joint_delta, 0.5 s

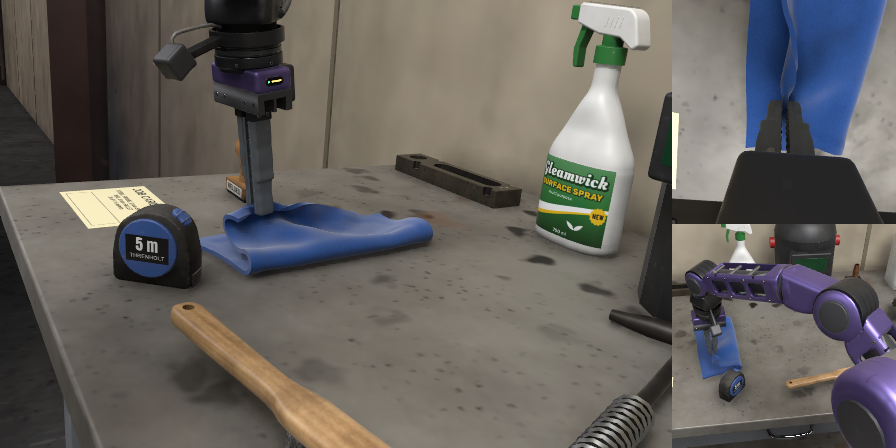R joints -38 49 12 58 -15 68 41, 516 449 51, 14 3 -99, 16 -99 -1, 4. Torso joints 62. Camera 232 -172 249, 49 81 -30, 86 -50 8

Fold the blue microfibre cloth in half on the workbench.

R480497500520500485526496
